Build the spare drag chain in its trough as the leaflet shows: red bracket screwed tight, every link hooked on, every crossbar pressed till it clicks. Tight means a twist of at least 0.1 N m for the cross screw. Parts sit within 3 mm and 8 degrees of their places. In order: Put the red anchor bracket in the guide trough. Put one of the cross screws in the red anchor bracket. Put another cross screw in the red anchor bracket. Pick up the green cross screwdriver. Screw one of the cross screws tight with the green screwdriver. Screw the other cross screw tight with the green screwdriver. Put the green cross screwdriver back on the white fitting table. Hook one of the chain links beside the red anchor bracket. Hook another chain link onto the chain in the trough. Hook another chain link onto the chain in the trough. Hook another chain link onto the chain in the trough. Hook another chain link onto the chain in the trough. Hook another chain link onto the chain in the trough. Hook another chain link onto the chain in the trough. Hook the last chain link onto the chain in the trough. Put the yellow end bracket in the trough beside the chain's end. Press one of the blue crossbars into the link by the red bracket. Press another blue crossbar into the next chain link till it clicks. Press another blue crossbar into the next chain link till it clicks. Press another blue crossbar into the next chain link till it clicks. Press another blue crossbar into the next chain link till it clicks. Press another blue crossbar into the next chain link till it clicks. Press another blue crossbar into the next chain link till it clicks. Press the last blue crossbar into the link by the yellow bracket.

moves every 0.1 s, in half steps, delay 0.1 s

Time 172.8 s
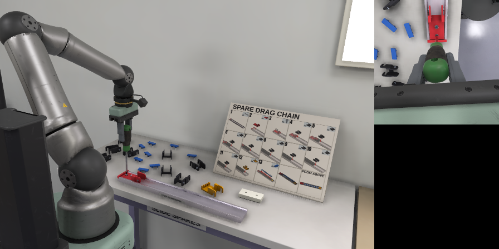C518 R446605524500600501446501416032e394510460

R497506501499558497500
R499506502498558499500
R500506500500558500500
R500506500500558500500
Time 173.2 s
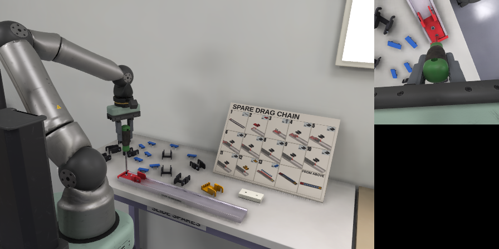C518 R445605524500600500415500447032e386516463

R500506500500556500500
R500506500500556500500
R498506499501558498500
R497506501499558497500
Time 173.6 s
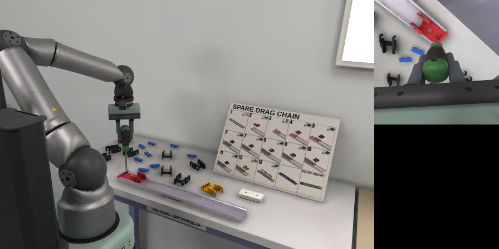C518 R445605524501600500400501493032e380522467

R499506502498558499500
R500506500500556500500
R500506500500556500500
R501506498500558500500
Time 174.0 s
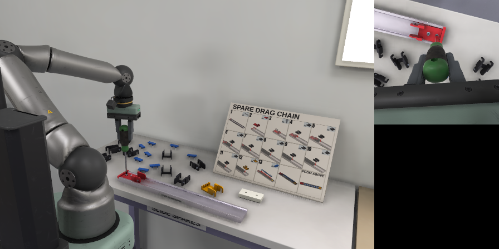C518 R446605524500600500406500535032e375528470

R501506498500558500500
R501506498500558500500
R497506501498558499500
R497506501498558499500
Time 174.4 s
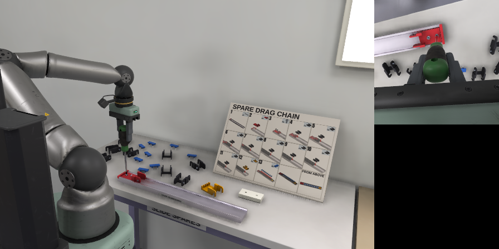C518 R446605524500600499430500571032e371535474

R499506502498558499500
R498506499500558500500
R500506500500558500500
R500506500500550500500
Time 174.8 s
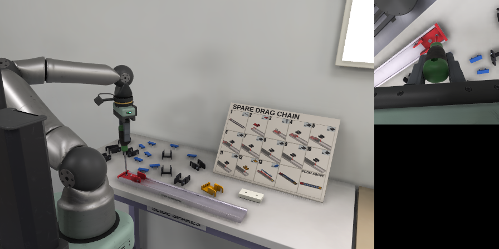C518 R446605524500600500461500592032e369541477

R500500500500484500500
hold
hold
hold
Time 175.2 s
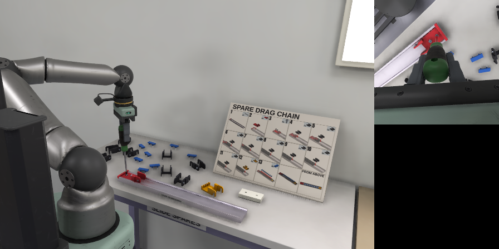C518 R446605524500600500454500589032e369539476

hold
R500496500
R499490502
R499484502
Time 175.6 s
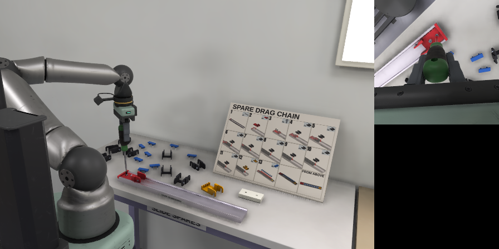C518 R446604524500600500455500589032e369539476

R500482500
R506486497
R510490494e504498505
R514494492
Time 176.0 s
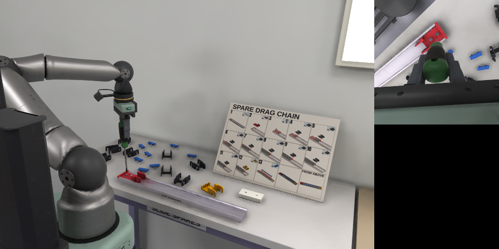C518 R447601524500600500455500589032e370538476

R518498489
R519500490
R517502491
R511504492
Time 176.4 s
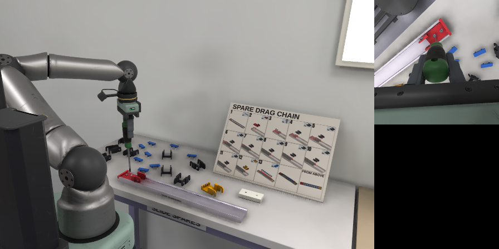C518 R451601521500600500455500589032e372537477

R505504496
R501504498
hold
R500502500
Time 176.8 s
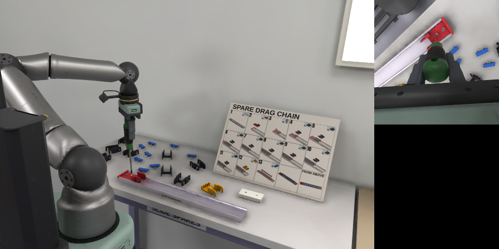C518 R451602521500600500455500589032e372537477

R500502500
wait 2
R500500500
R500502500
hold
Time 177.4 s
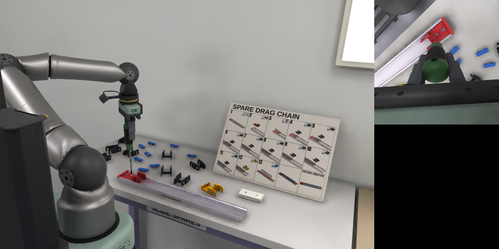C518 R451603521500600500455500589032e372537477

R500502500
R500502500
R500502500
R500502500
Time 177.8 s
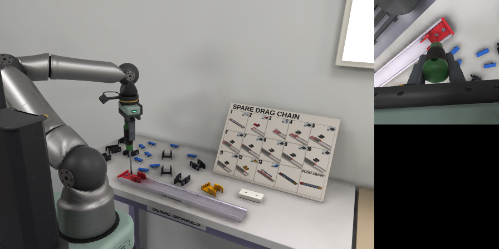C518 R451603521500600500455500589032e372537477

R500504500
hold
R500502500
R500502500
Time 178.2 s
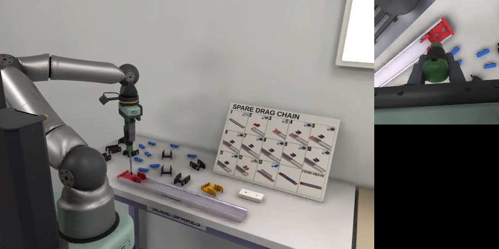C518 R451604521500600500455500589032e372537477

R500502500
R500502500
R500504500
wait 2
R500500500
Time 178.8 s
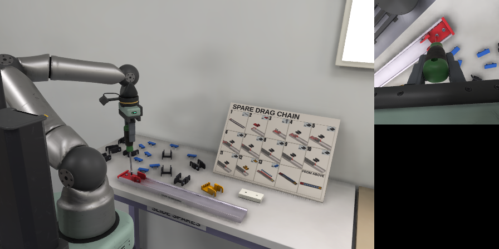C518 R451604521500600500455500589032e372537478

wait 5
R500498500
R500496500
R500494500
R500494500
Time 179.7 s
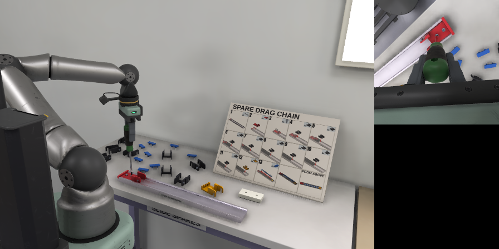C518 R451603521500600500455500589032e372537477

hold
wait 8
R500500500
R500502500
R500504500
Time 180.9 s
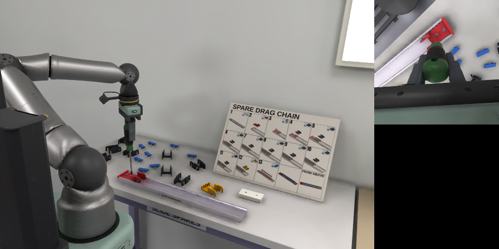C518 R451603521500600500455500589032e372537477

R500504500
R500504500
R500504500
R500504500
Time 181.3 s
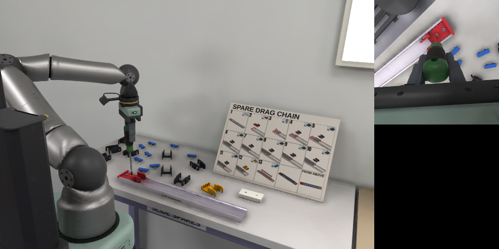C518 R452604521500600500455500589032e372537478

R500504500
R500500500
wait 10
R500502500
hold
hold
R500504500500504500500
R500504500500510500500
R500502500500514500500
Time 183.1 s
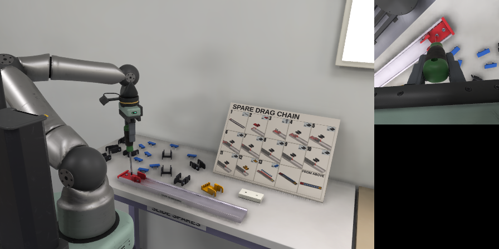C518 R452604521500600500457500590032e372537478

R500502500500516500500
R500504500500516500500
R500502500500516500500
R500502500500516500500
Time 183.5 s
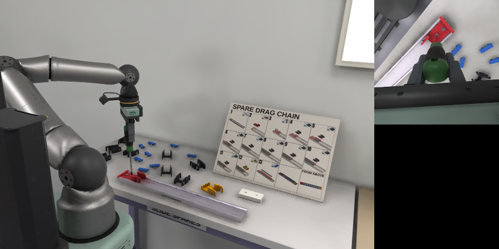C518 R452604521500600500469500595032e371539479

R500504500500516500500
R500502500500516500500
R500502500500516500500
R500504500500516500500
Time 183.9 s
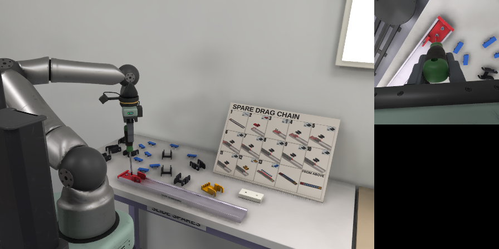C518 R452604521500600500481500598032e371541480

R500504500500516500500
R500502500500516500500
R500502500500516500500
R500502500500516500500
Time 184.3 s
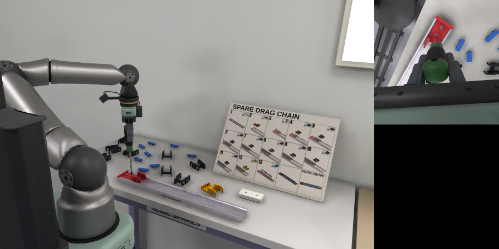C518 R452604521500600500493500600032e370543481

R500504500500516500500
R500504500500516500500
R500502500500518500500
R500502500500518500500
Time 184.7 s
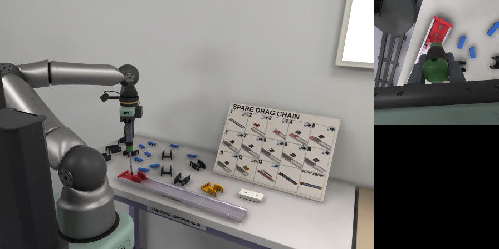C518 R452604521500600500503500600032e369544482

R500504500500516500500
R500502500500516500500
R500502500500516500500
R500504500500516500500
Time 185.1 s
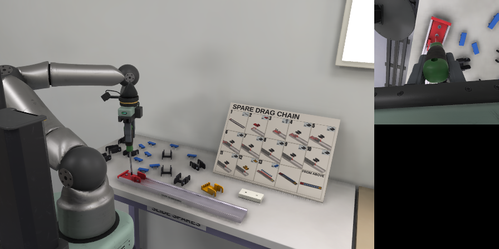C518 R452604521499600500516500599032e369546483

R500504500500516500500
R500502500500516500500
R500502500500516500500
R500502500500516500500
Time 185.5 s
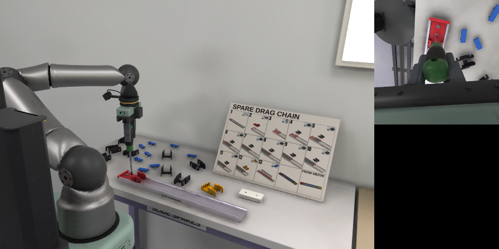C518 R452604521499600500528500596032e369548484

R500504500500516500500
R500504500500516500500
R500502500500516500500
R500502500500516500500
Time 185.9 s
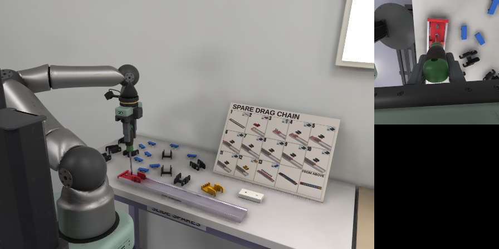C518 R452604521499600500541500591032e368550484

R500502500500516500500
R500502500500516500500
R502502501499516502500
R502502501499516502500
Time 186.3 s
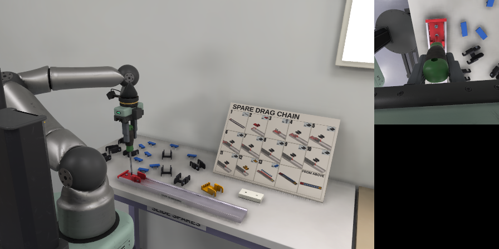C518 R452604520499600500551500586032e368551486

R500502500500516500500
R498502499501514498500
R500502500500514500500
R500504500500516500500
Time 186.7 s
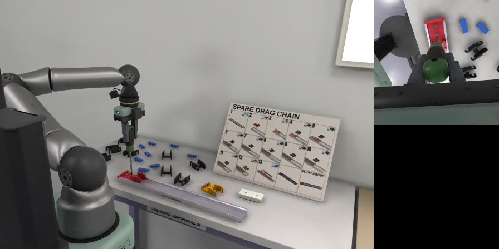C518 R452604520499600500561501579032e368553486

R500504500500516500500
R500502500500516500500
R499502502498516499500
R499504502498516499500
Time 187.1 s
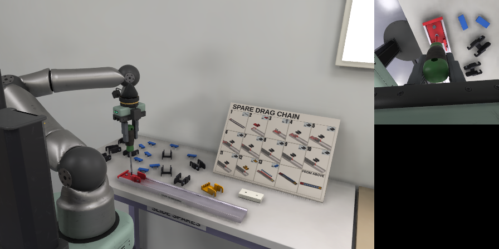C518 R452604521499600500571501571032e368554487

R500504500500516500500
R500502500500516500500
R500502500500516500500
R500502500500516500500
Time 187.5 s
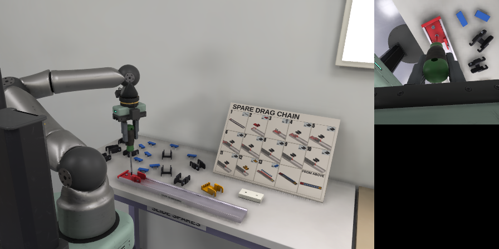C518 R452604521499600500578501563032e368556488

R500504500500516500500
R500500500500494500500
hold
hold
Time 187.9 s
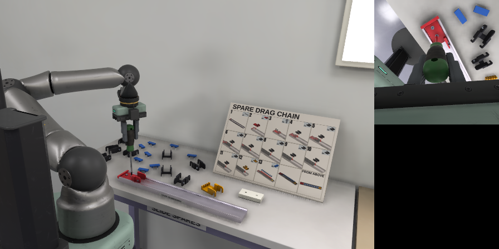C518 R452604521499600500579501561032e368556488

hold
hold
hold
R500502500
hold
R500504500
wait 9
R500506500
hold
hold
R500506500500506500500
R500508500500520500500
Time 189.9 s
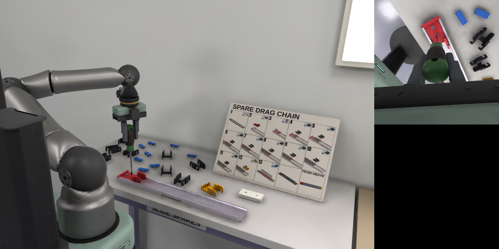C518 R452604520499600500580501561032e368556488

R500506500500528500500
R500506500500530500500
R500506500500532500500
R500506500500532500500
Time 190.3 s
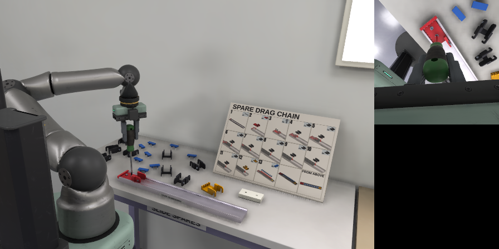C518 R452604520499600500590501543032e368559489

R500508500500532500500
R500506500500532500500
R499506502498532499500
R499506502498530499500
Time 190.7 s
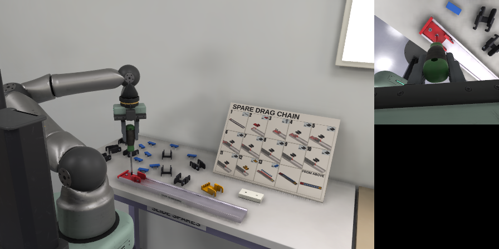C518 R452604520499600501598501520032e368562491

R500508500500530500500
R500506500500532500500
R500506500500532500500
R500506500500532500500
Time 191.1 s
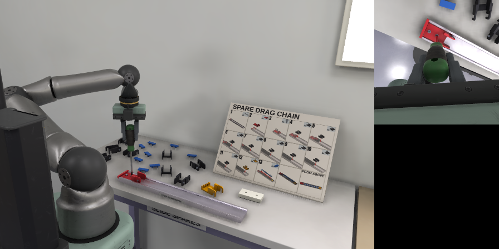C518 R451604520499600500600501494032e368564492

R500506500500532500500
R500508500500532500500
R500508500500532500500
R500506500500532500500
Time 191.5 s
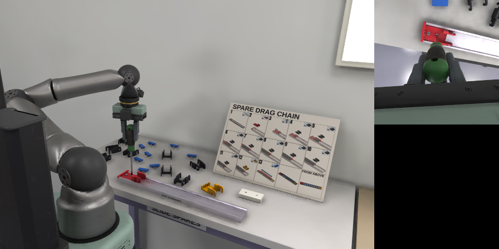C518 R451604520499600501595501470032e368567494

R500506500500532500500
R500506500500530500500
R500506500500530500500
R500506500500532500500
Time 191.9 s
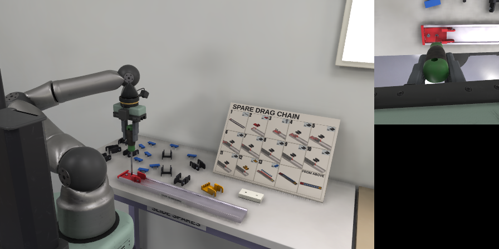C518 R451604520499600501587501451032e368569495

R500508500500532500500
R498506499500532500500
R498502499500522500500
R498498499500506500500
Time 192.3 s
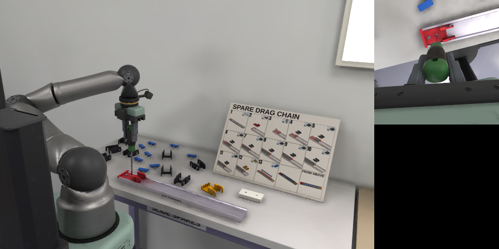C518 R451604520500600502573501432032e368572495

R502496501499496502500
R502496501499492502500
R497498501498492499500
R497498501
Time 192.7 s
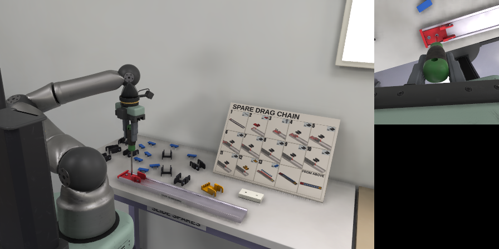C518 R451604520499600501576501435032e368571495

R499496502
R500494500
hold
R500498500
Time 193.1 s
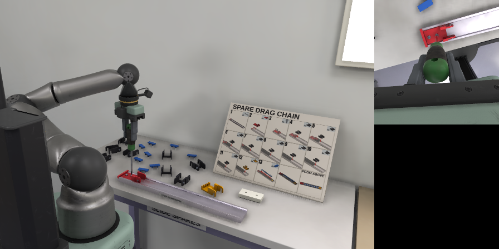C518 R451603520500600501576501435032e368570495

hold
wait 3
Re498490495
hold
R500500496502494501500e498484492
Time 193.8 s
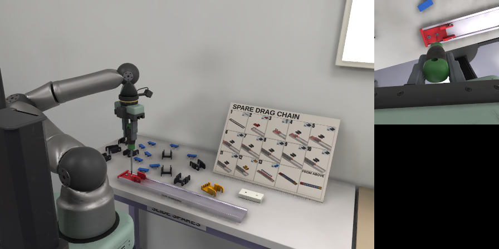C518 R451603520500600501576501435032e368569494

R501500498500462500500
R501500498500428500500
R500500500500414500500
R499500502500412500500e498458478
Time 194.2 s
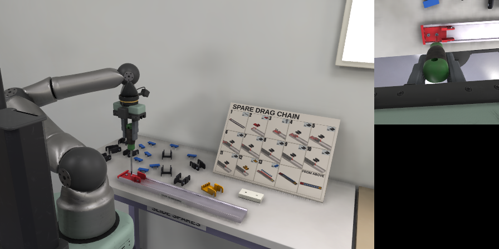C518 R451603520499600501595501468032e368560490

R500500500501412498500
R498500499501412498500
R500498500500412500500e504456477
R502498501500410500500
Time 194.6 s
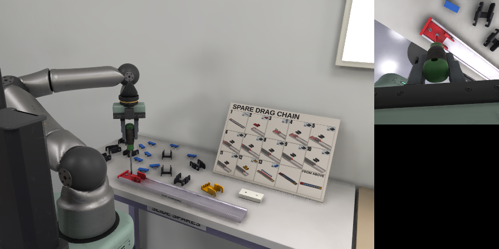C518 R451603520499600501594501534032e368551485

R500500500500410500500
R500498500500412500500
R497498501501412498500e513456473
R498498499501412498500
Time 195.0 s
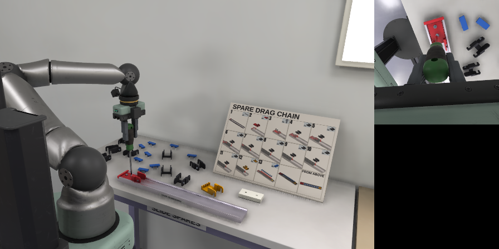C518 R452603521499600500551501586032e371539479

R500500500500412500500
R502500501500412500500
R500498500500412500500
R500498500500412500500
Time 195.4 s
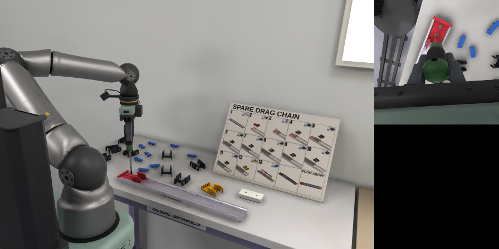C518 R451603521500600499486501599032e376528472

R501500503500412500500
R503498499502412501500
R497498496503412499500
R497500498501410498500
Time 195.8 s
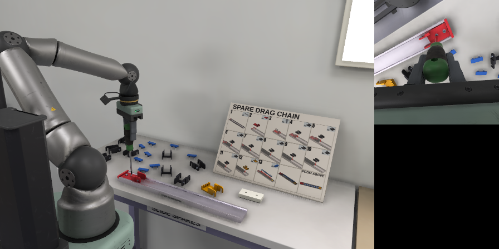C518 R451603521500600500427500568032e385516465

R500500500500410500500
R502498501500412500500
R500498500500414500500
R497498501500412500500e547472478
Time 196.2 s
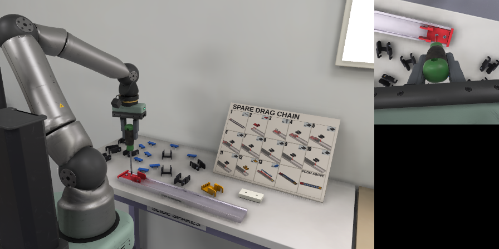C518 R451603521501600500400501506032e397507458

R501498503500412500500e522488489
R500500500500412500500e503500499
R500500500500412500500e497502501
R500500500500418500500e503498499
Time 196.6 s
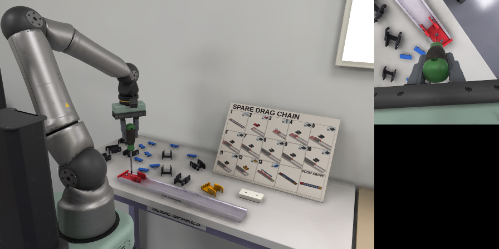C518 R451603521501600500419501442032e400506457

R500500500500450500500e503498499
R500500500500482500500
hold
hold
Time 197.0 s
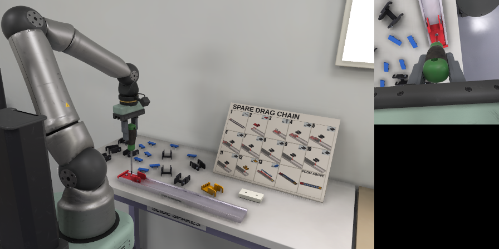C518 R451603521501600501441501419032e400505457

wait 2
R501502498
R501504498
R500504500
hold
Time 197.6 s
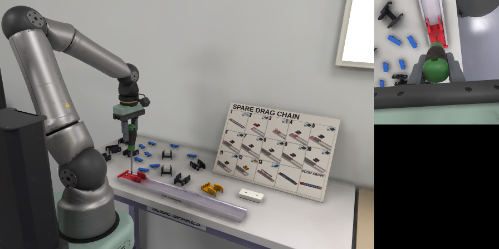C518 R451603521501600501441501419032e400505457

R500504500
hold
R500504500
R500504500
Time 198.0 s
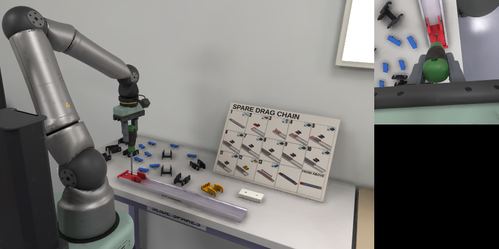C518 R451604521501600501441501419032e400505457

R500504500
hold
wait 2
R500506500
hold
